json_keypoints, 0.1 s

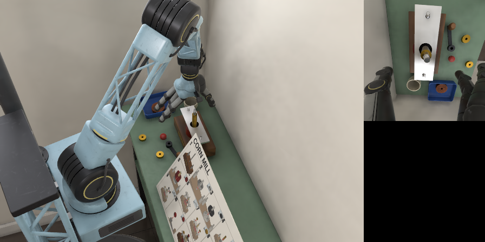R 541 258 132, 0 -2 -100, -98 18 0, 152, tips 0 -92 176, 30 123 158, 0 90 178, -30 124 157. Camera -52 -772 1482, 30 56 -77, 88 -48 -1
{"arm": {"points": [541.6, 259.6, 252.5, 626.0, 241.8, 132.5, 456.6, 273.6, 132.5], "thumb": [0.0, -91.6, 176.2], "index": [30.3, 123.0, 158.1], "middle": [0.0, 89.5, 177.8], "ring": [-30.3, 124.2, 157.0]}}

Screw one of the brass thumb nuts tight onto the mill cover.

{"arm": {"points": [540.7, 259.6, 267.3, 623.0, 242.3, 147.3, 457.8, 273.3, 147.3], "thumb": [0.0, -86.6, 175.2], "index": [30.3, 124.6, 156.5], "middle": [0.0, 82.5, 177.8], "ring": [-30.3, 124.6, 156.7]}}
